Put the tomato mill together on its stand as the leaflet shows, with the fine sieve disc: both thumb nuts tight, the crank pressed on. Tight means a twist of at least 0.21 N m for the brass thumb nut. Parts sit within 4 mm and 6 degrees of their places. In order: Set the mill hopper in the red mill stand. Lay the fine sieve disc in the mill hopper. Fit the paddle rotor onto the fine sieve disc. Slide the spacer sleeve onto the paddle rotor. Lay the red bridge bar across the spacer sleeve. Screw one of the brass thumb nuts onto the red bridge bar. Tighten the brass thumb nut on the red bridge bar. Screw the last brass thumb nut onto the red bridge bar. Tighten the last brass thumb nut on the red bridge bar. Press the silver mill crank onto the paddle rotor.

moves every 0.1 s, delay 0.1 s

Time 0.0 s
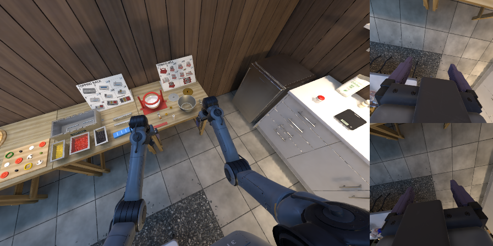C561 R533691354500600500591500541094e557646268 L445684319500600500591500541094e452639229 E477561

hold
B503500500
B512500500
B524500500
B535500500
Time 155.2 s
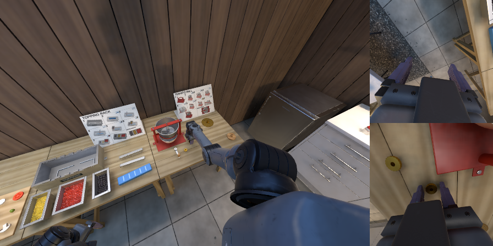C548 R513736404500600500460500591042e536643326 L399686244500600500528500596094e472641191 E426548

hold
hold
hold
R500500500500500500494
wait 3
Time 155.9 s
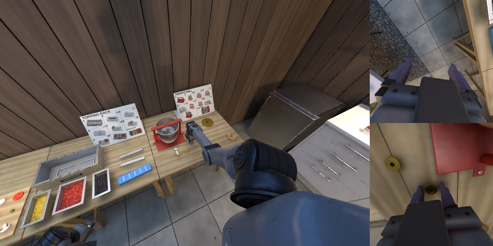C548 R513736404500600500460500591042e536644325 L399686244500600500528500596094e472641191 E426548

R500500500500500500494
R500500500500500500494
R500500500500500500494
R500500500500500500494
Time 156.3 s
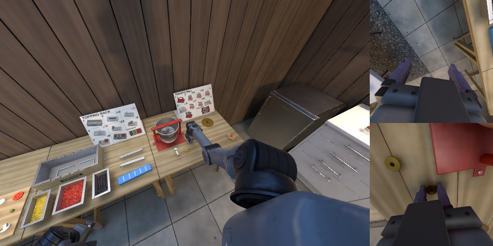C548 R513736404500600500460500591029e536644325 L399686244500600500528500596094e472641191 E426548

hold
R500500500500500500494
hold
R500500500500500500494
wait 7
R500496500
R500491500
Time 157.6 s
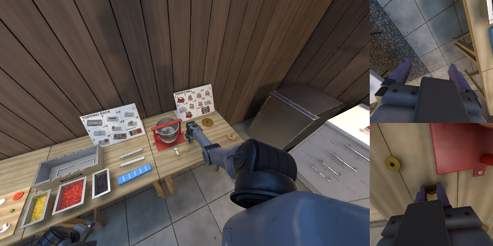C548 R513735404500600500460500591027e536644325 L399686244500600500528500596094e472641191 E426548

R500486500
R500482500500499500500
R500477500500498500500
R500473500500498500500
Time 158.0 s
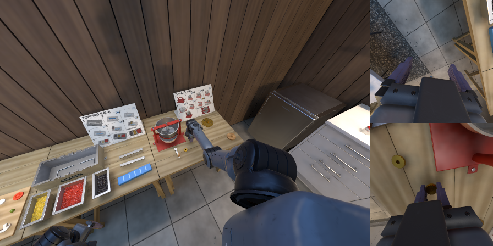C548 R513727404500600500458500591027e538646321 L399686244500600500528500596094e472641191 E426548

R499468500500497500500
R500464501500495500500
R499462501499493500500
R499462501499492499500
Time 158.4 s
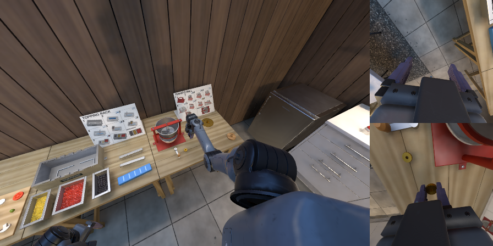C548 R512713405500600501453499588027e538648318 L399686244500600500528500596094e472641191 E426548

R499462501500491499500
R499463501500489500500
R499463501499487500500
R499462502499486500500
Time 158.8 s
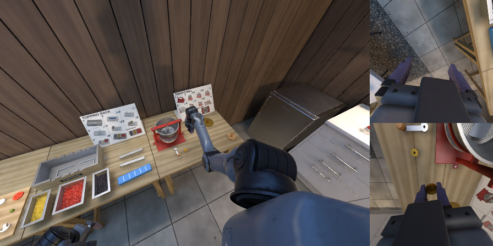C548 R512694405500600500437500578027e535647318 L399686244500600500528500596094e472641191 E426548

R498464502500485500500
R497467503500484500500e492495506
R495470504499484500500
R494473505499485500500
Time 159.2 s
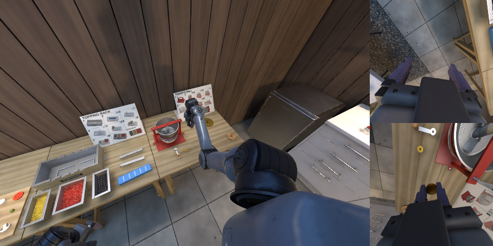C548 R511681406500600500422500563027e532646320 L399686244500600500528500596094e472641191 E426548

R493477507500485500500
R492482507500484500500
R490485509500484500500
R488489510500484500500
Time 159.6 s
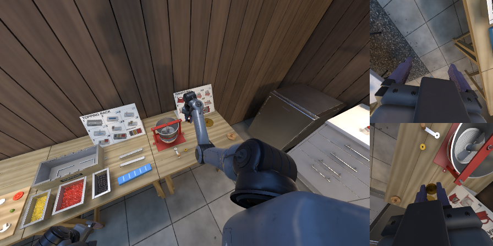C548 R508671409500600500409500542027e527642325 L399686244500600500528500596094e472641191 E426548

R487493511500484500500
R486496512500484500500
R484499515500484500500
R483501517501485501500
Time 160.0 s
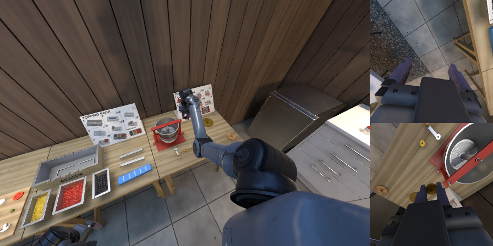C548 R502668414501600500402501518027e524637331 L399686244500600500528500596094e472641191 E426548

R481503517501487501500
R481505516500489500500
R484506515500493500500
R487506513501496501500
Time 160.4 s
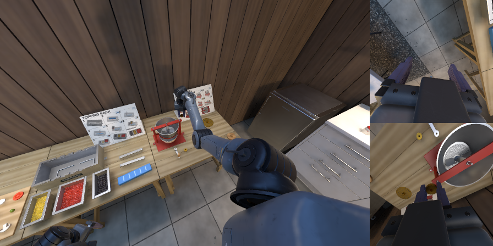C548 R493670422501600499400501500027e523629339 L399686244500600500528500596094e472641191 E426548

R490506509501498501500
R493505506
R497502504500500500500
R499500501
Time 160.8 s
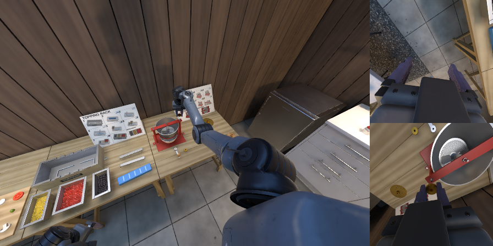C548 R490673425500600500400500497027e523624344 L399686244500600500528500596094e472641191 E426548

hold
hold
hold
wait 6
R500503500
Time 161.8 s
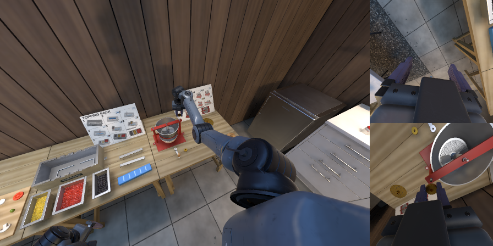C548 R489673425500600500400500497027e523624344 L399686244500600500528500596094e472641191 E426548

R500506500
R500508500
R500510501
R500512500
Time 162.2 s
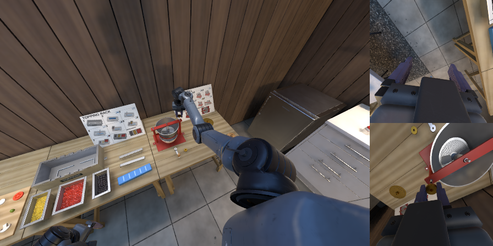C548 R489676425500600500400500497027e524624344 L399686244500600500528500596094e472641191 E426548

R500512500
R500509500
R500506501
R500504501
